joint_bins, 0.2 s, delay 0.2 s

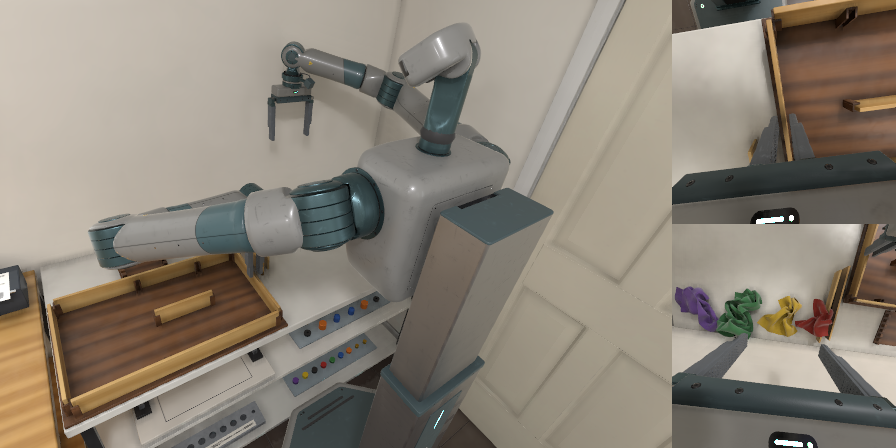R joints 99 16 -85 68 -85 100 -127, 718 -81 371, 0 0 -100, 0 100 0, 128. L joints 62 46 -87 128 64 -89 83, 432 193 71, 0 0 -100, -1 100 0, 20. Torso joints 799. Base. Camera -352 576 855, 63 -55 -56, -59 -80 12

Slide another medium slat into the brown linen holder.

128 128 128 128 128 128 128 255 128 128 128 128 128 128 128 39 128 128 128 128
